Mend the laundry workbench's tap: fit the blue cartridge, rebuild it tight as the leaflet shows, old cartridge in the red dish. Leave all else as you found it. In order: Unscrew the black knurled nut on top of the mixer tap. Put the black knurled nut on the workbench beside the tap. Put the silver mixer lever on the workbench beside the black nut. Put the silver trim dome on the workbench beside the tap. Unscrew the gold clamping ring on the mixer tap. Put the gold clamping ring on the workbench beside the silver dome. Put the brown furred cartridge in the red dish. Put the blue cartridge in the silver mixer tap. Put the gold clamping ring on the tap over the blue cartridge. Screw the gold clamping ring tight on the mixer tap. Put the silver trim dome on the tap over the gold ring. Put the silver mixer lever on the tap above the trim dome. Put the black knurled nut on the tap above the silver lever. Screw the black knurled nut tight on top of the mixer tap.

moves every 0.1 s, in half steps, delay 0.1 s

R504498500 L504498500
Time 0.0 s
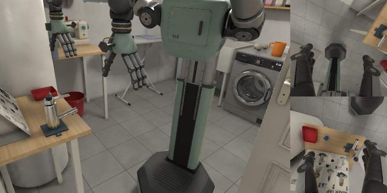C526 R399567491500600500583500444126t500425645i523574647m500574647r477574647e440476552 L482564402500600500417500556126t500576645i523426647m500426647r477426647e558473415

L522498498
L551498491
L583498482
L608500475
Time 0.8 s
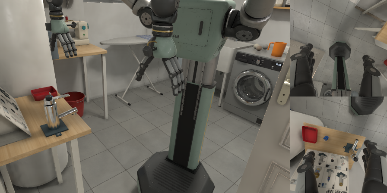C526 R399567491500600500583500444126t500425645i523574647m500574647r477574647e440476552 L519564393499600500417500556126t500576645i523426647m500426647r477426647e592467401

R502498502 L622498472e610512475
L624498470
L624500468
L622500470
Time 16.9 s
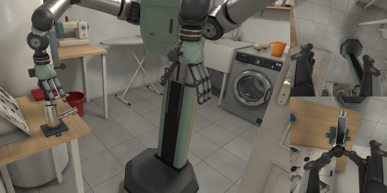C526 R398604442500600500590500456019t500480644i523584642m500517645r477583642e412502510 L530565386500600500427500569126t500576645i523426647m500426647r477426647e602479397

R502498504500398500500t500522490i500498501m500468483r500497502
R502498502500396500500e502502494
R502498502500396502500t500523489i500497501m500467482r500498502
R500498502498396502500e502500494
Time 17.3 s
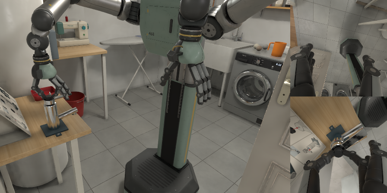C526 R399604442500600500595500532019t500480644i523583643m500517645r477580644e412502510 L530565385500600500427500569126t500576645i523426647m500426647r477426647e602479397

R502498502500396500500i500497501m500466482r500498501e500506496
R502498502500398500500e500506496
R502498502500398500500t500524489i500498501m500466481e500506496
R502498502500396500500
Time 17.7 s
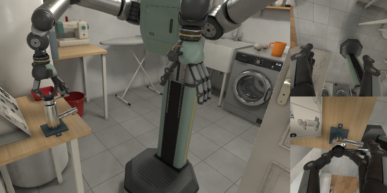C526 R398604442500600500544500590019t500480644i523579644m500517645r477578645e412502510 L530565386500600500427500569126t500576645i523426647m500426647r477426647e602479397

R502498502500396500500e502502496
R502498502498396500500
R500498502498396500500e500504498
R500498502500396500500e500508496
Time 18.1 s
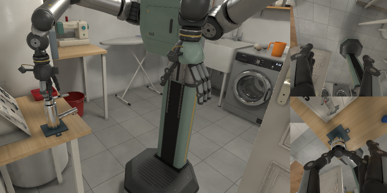C526 R398604442501600500467501594019t500480644i523578645m500517645r477578645e412502510 L530565386500600500427500569126t500576645i523426647m500426647r477426647e602479397

R502498502500396500500e502502494
R502498502500396500500
R502498502498408500500
R502498502498450500500
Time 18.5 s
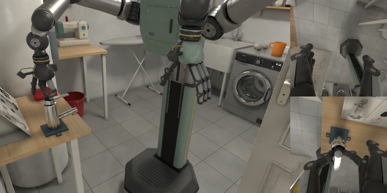C526 R398604442501600500410500544019t500480644i523578645m500517645r477578645e413500510 L530565386500600500427500569126t500576645i523426647m500426647r477426647e602479397

hold
R502498502500498500500
hold
hold
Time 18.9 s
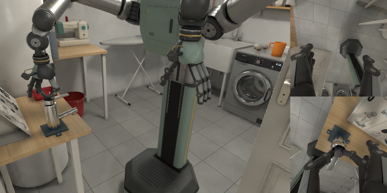C526 R398604442501600500405501531019t500480644i523578645m500517645r477578645e413499509 L530565386500600500427500569126t500576645i523426647m500426647r477426647e602479397

R502498502500504500500t500516494m500476490
R502498502500510500500t500504499m500494498
R502498502500522500500t500499500m500500501
R500498504500536500500m500500499
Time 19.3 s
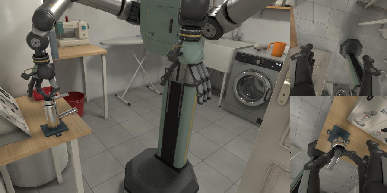C526 R399604442501600500407501536021t500480644i523578645m500518646r477578645e413500509 L530565386500600500427500569126t500576645i523426647m500426647r477426647e602479397

R500500504500564500500t500499500m500500499
R502500502500590500500m500500499
R502498504500598500500t500497500m500502500
R502498504500602500500t500496500m500502500
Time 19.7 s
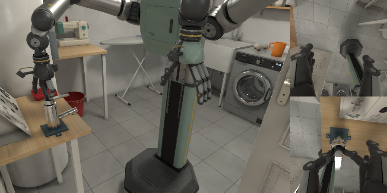C526 R399604442501600500446500584025t500478644i523578645m500521646r477578645e411504511 L530565385500600500427500569126t500576645i523426647m500426647r477426647e602479397

R500498504500602500500t500497500m500502500
R500498504500600500500i500508496m500502500r500508496
R502498502500602500500t500499500i500514492m500502500r500514492e500508496
R502500502500602500500i500514492m500502501r500515491
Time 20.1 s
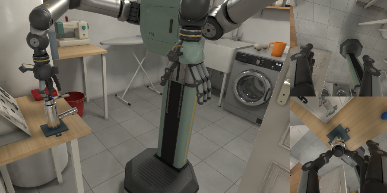C526 R398604442500600499512500599030t500475644i523582643m500523646r477582643e410508512 L530565386500600500427500569126t500576645i523426647m500426647r477426647e602479397

R502498502500600500500t500499501i500513491m500502501r500513491e502502494
R500500504500600500500i500511492r500512491e502500494
R502498502500602500500t500499500i500509493e505494492
R502498502500602500500i500506495
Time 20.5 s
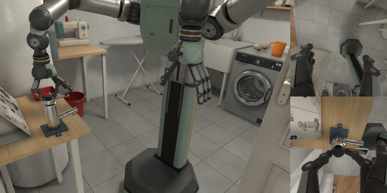C526 R398604442500600500578500563033t500474645i523598633m500525647r477599632e410508512 L530565386500600500427500569126t500576645i523426647m500426647r477426647e602479397

R502498500500602500500r500502498e502502494
R500500502500602500500
R500498502500602500500r500501499e502502494
R500498504500604500500e502500496
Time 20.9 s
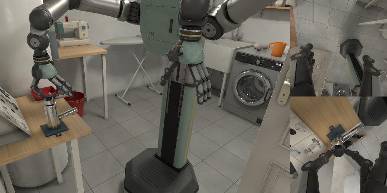C526 R399604442500600500599500490033t500474645i523602629m500525647r477602630e410508512 L530565386500600500427500569126t500576645i523426647m500426647r477426647e602479397

R502496502500602500500e502500496
R502498502500600500500e502502494
R500500502500602500500e502500496
R500500504500602500500e502502494
